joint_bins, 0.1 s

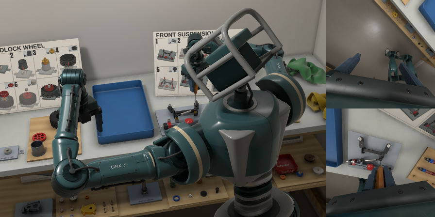R joints 84 46 -76 96 -93 101 -129, 488 -227 161, 0 0 -100, -2 -100 0, 20. L joints 128 78 -96 113 111 -115 39, 339 372 308, 0 0 -100, 0 -100 0, 110. Torso joints 407. Base. Camera -733 849 1213, 65 -49 -58, -61 -79 -3

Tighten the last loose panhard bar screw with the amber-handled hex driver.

128 128 128 128 128 128 92 35 128 128 128 128 128 128 128 255 128 128 128 128
